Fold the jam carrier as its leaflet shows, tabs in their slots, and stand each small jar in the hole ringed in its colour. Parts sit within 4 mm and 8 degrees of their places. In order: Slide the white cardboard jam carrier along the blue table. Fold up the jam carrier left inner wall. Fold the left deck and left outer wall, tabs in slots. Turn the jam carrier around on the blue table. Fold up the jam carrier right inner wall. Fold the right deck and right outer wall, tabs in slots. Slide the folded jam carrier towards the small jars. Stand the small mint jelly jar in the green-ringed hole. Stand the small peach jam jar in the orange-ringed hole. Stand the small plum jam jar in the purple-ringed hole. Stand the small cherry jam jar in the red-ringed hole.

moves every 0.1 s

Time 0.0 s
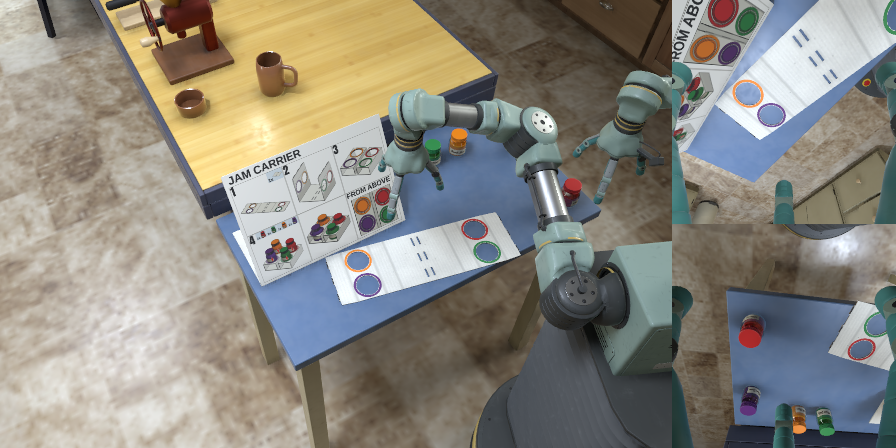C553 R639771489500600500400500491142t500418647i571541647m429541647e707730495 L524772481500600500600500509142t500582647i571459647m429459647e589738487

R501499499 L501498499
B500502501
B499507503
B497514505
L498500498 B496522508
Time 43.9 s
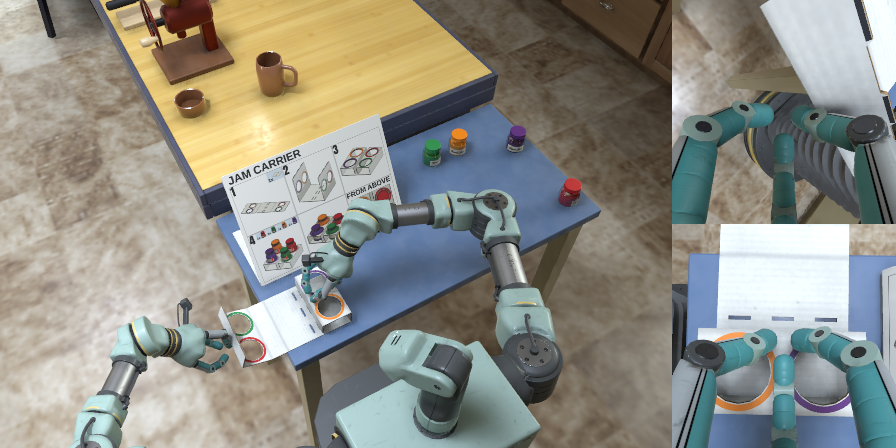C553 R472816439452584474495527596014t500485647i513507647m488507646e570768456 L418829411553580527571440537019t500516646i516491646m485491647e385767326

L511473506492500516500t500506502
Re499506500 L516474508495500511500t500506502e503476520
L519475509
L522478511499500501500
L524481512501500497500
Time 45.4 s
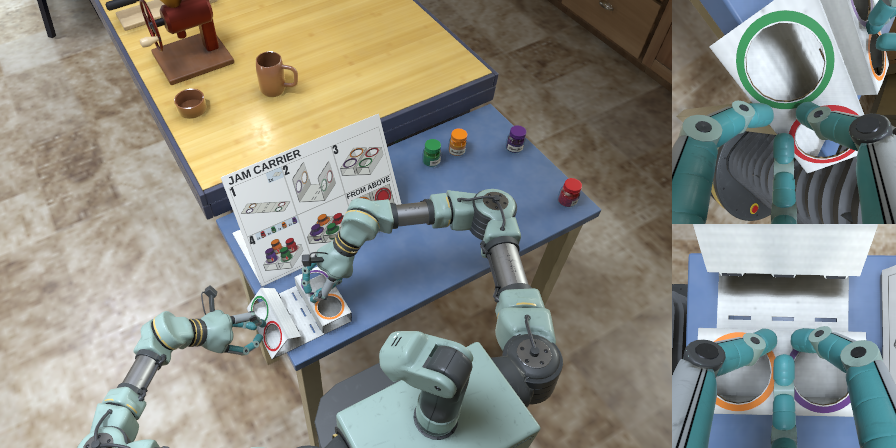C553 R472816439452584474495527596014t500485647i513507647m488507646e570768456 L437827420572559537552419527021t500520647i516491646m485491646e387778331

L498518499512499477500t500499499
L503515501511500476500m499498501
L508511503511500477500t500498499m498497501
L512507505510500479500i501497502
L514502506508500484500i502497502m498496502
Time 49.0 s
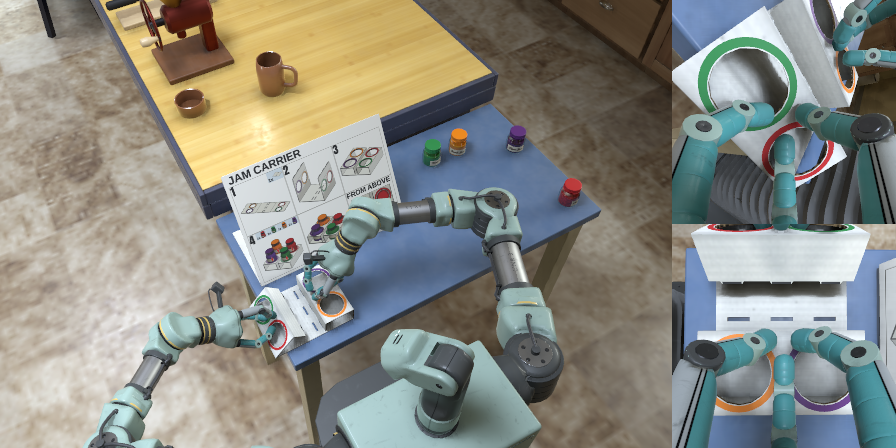C553 R473816440453584475495526596014t500485647i513507647m487507647e571767456 L443822424575553540546415525021t500519646i516492646m483491647e387779332

L488504493495499511500
Rm477513507 L486510493498499504500t500499500i497499499
L486515493501500498500i497498500
Rm476513507 L486519493504500492500m502498500
L486522493506500487500i496495500m503497499
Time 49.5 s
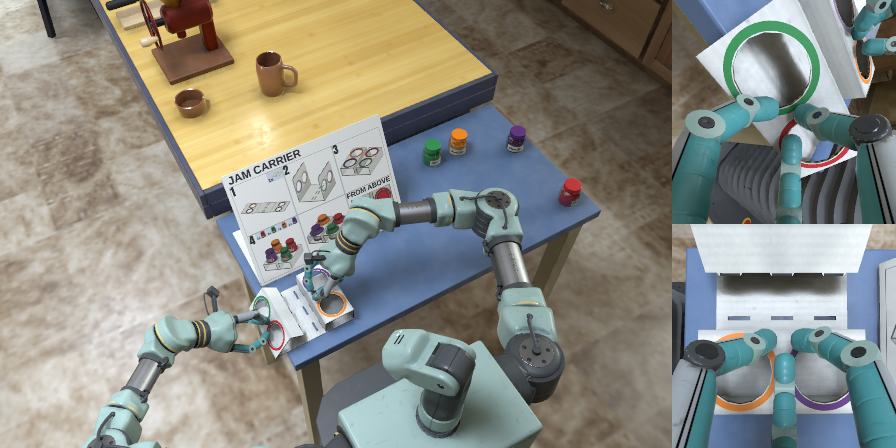C553 R473815440452584475495526596013t500485647i513507647m488507647e571767456 L439825422574554540548416525023t500518646i519498646m479497647e387778330

L487523494507499485500i494491500m504496500
Rm475513506 L489521494507499485500i493489500m506494500
Rm473514507 L492517496506499489500i492488500m507492500
Rm471515507 Li491487499
Rm469516508 Lt500501501i491487499m508491499
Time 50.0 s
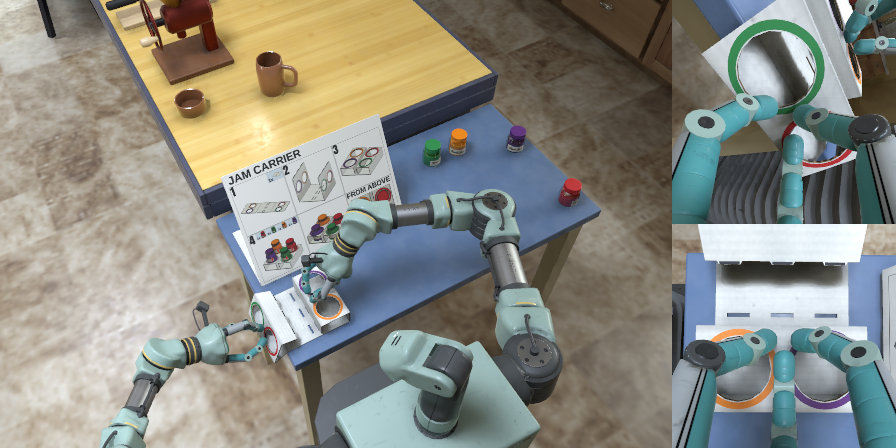C553 R471816439452584474494527596011t500485647i513507647m492505645e570768456 L437830420582537544532407517023t500517646i520497647m479497647e389788327

Rm468517508 Li491486499m509490498
Rm467518508 Lt500502502i490486499m510490498
Rm466518507 Lt500503502m511490498
Rm465519507 Lt500504502i490488499m512490498
Rm464519507 Lt500505502i490487498m513489497
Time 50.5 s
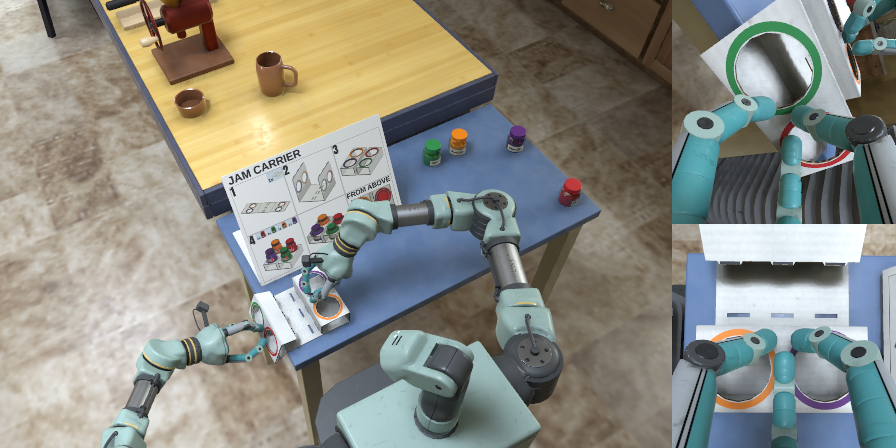C553 R471816439452584474494527596011t500485647i513507647m491506645e570768456 L437830420582536545532407517022t500515646i520495647m479496647e389788327

Rm463519508 Lt500506502i489487498m514489497
Rm463520508 L497504499m515488497
Rm462520508 L496500498t500507502i488486497m515488496
Rm461520507 L495496498t500507502i487486497m516487496
Rm460521507 L495491497i486486497m517487495e497490498
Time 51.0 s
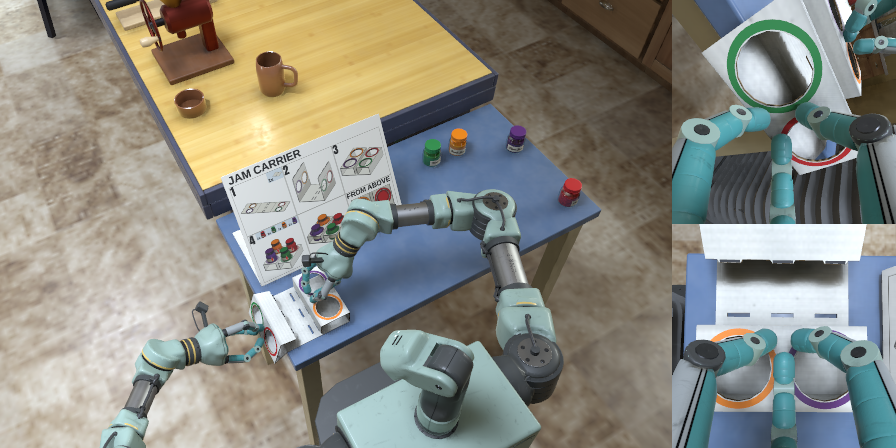C553 R471816439452584474494527596012t500485647i513507647m490506645e570768456 L436830420582537545532407518023t500521647i510483645m490485645e389788326

L495486497t500504501i496498499m507495498e496489498
Rm460522507 L493485495500500499500i504505502m495504502
Rm461522507 L489489493501500498500t500501500i506507502m493506503
R508509502m460522507 L485493491501500497500t500499500i506507501m493506502
R510509503m460522507 L485496492m495504501
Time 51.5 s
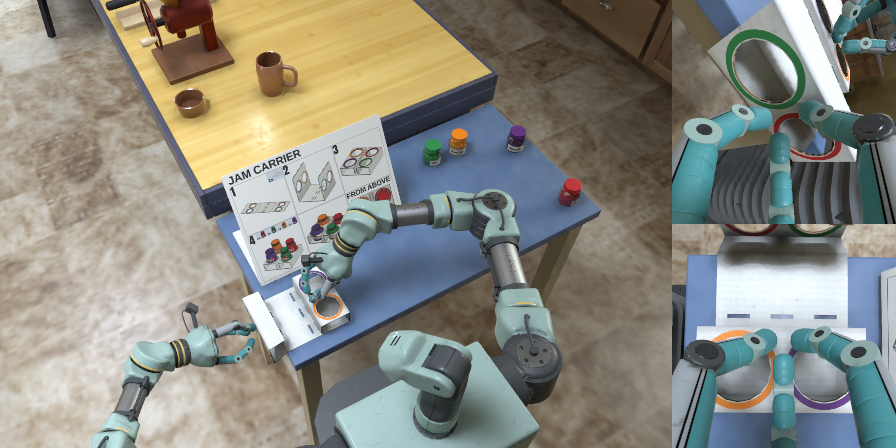C553 R471816439452584474494527596013t500485647i513507647m488506645e570768456 L431826417582535545531406517022t500522648i514489647m486489646e387785324

R514509505 L490498495t500498499
R515509505 Lt500498499
R516509506m460523507 L499499499t500498499
R514509505
R509509502 Lt500499500
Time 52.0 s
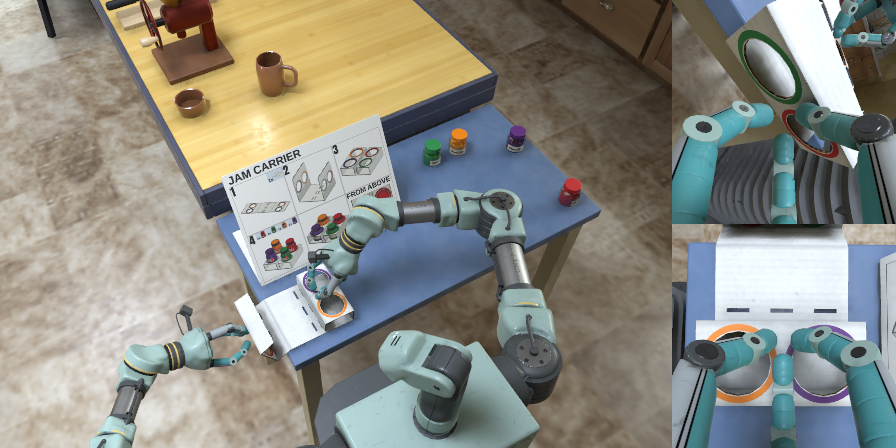C553 R475816441451583474494527596013t500485647i513507647m488506645e574768456 L429826416582534545530406517021t500519647i516491646m484490647e387785322

R504510499
hold
hold
R503510499
Rm461524507
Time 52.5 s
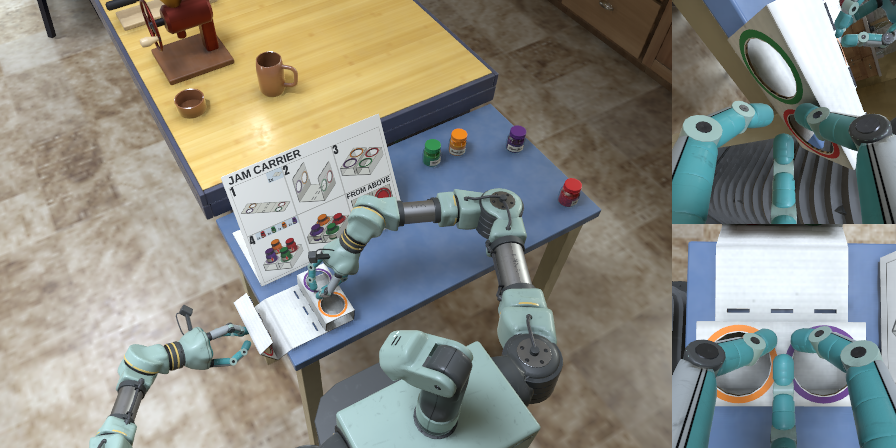C553 R475816441452584474495526596013t500485647i513507647m488506645e574768456 L429826416582534545530406517021t500519647i516491646m484490647e387785322

hold
Rm461524506
hold
L502499501
L503498501
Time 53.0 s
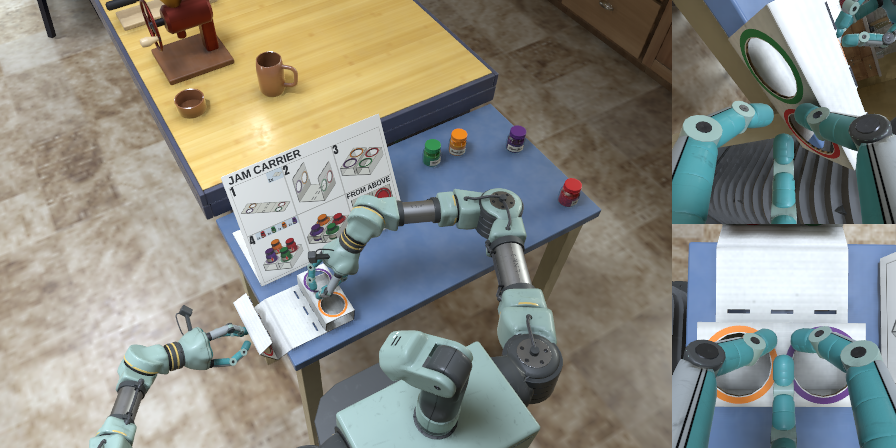C553 R475815441452584474495526596014t500485647i513507647m487507646e574767456 L429826416582534545530406517021t500519647i516491646m484490647e387785322

hold
Rm462523506
hold
Rm463523506
hold
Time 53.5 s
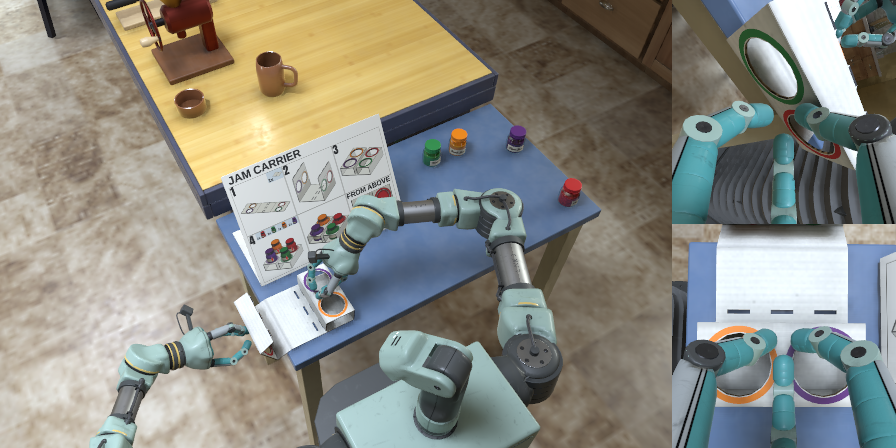C553 R475815441452584474495526596014t500485647i513507647m487507646e574767456 L430825416582534545530406517021t500518647i516491646m484490647e387785322

hold
L502502501501500497500
Rm464523506 L503507501503500494500
L506515502506500489500
L507522503509500484500
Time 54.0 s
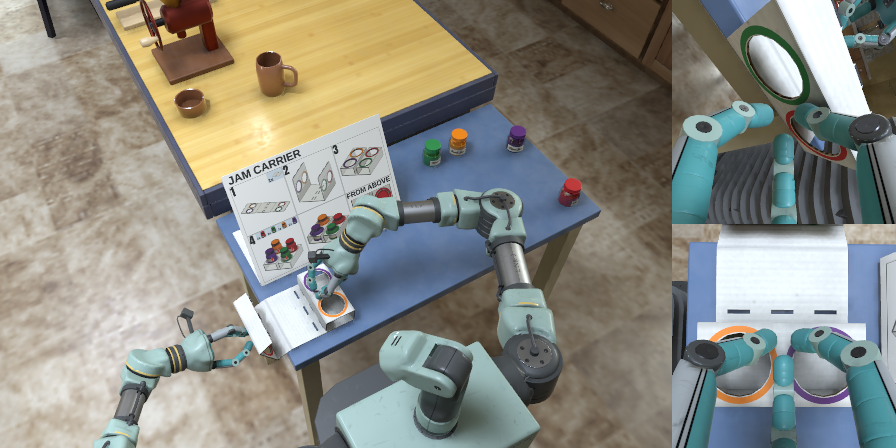C553 R475815441452584474495526596014t500485647i513507647m487507646e574767456 L430828416585527546523404513021t500518647i516491646m484490647e388788323

L509527504510500480500
L508531505511499478500
Rm464523507 L510527505511499479500
Rm465523507 L511520506510499482500
L512510506508499486500
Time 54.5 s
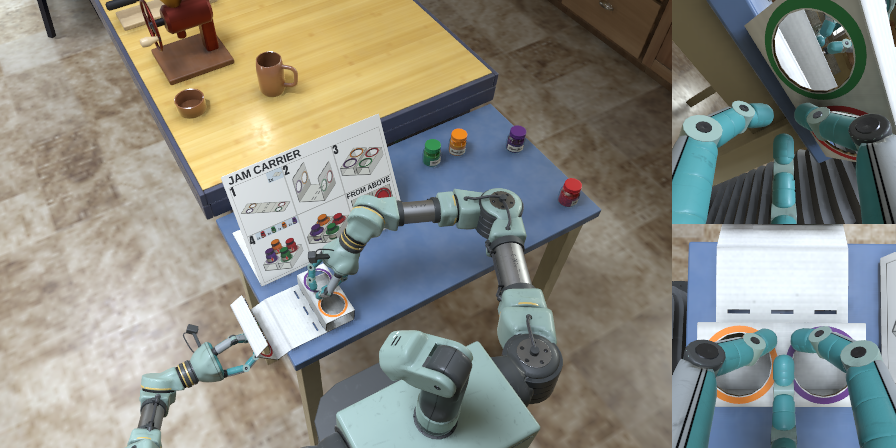C553 R475815441452584474495527596014t500485647i513507647m487507646e574767456 L434837418588496548497400498021t500518647i516491646m484490647e396805329

L513502506505500490500
L512496506505500491500
L512494505505500489500
Rm465522507 L511494505506500487500
L512494505507500486500
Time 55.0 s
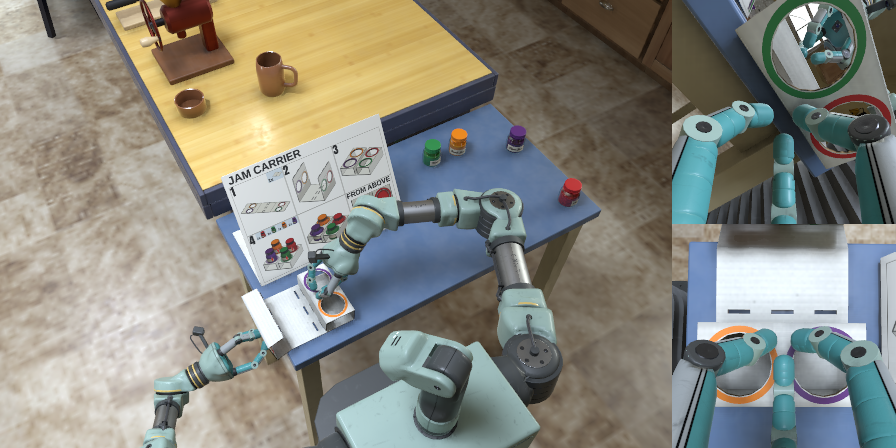C553 R475815441452584474495526596014t500485647i513507647m487507646e574767456 L437836420586479547482402490020t500517646i516491646m484490647e402812333

Rm466522507 L512494505506500488500
L511493505505500491500
L510491504502500497500t500504502e502500505
L506490502498500505500
L504488501494500512500
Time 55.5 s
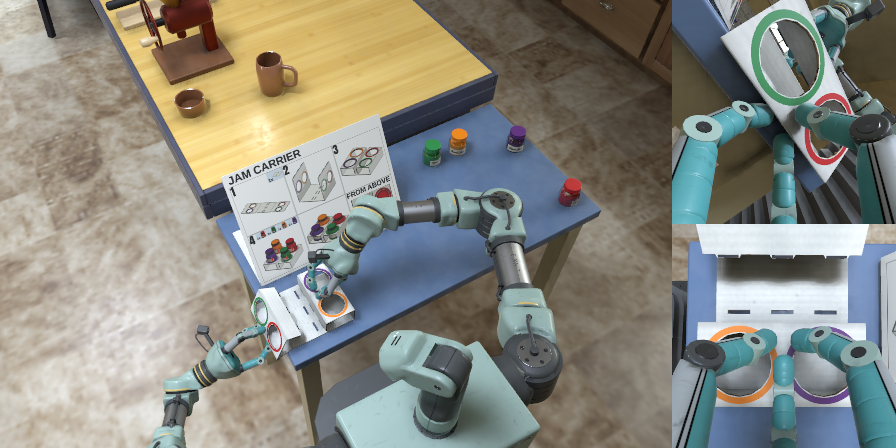C553 R475815441452584474495527596014t500485647i513507647m487507646e574767456 L440833422584472546475404486021t500519647i516491646m484490647e405815335

Rm467522507 L502487500490500518500
L501486500489500521500
L501485501488500523500m500501500
L501486501489500521500i500502500m500502500
L501488501491500518500m500503500
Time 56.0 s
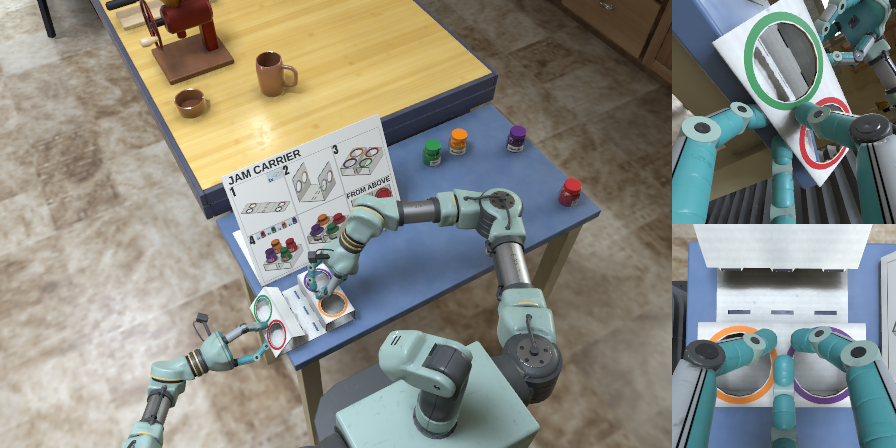C553 R475816441452584474495527596014t500485647i513507647m487507646e574767456 L440830422588503548502400502023t500519647i516489647m484489647e395802329

L501492500494500512500i501503500
Li501504500m500504499
Rm468521507 Lt500499500
Li500505500m500505499
Li500505499
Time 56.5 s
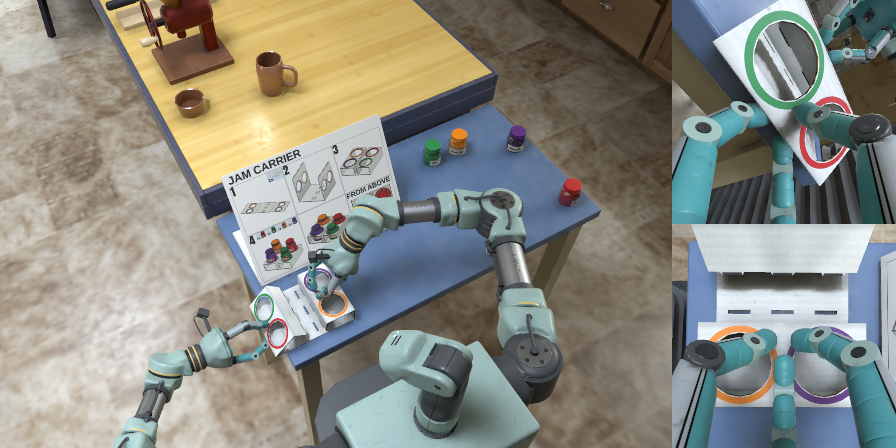C553 R475816441452584474495527596014t500485647i513507647m487507646e574767456 L440829422587511548510401506023t500520647i516489647m484489647e392797328

Lm500505499
Lt500498499i500505499
Lm500505499
L502497500499500501500i500505499
L502495501498500504500
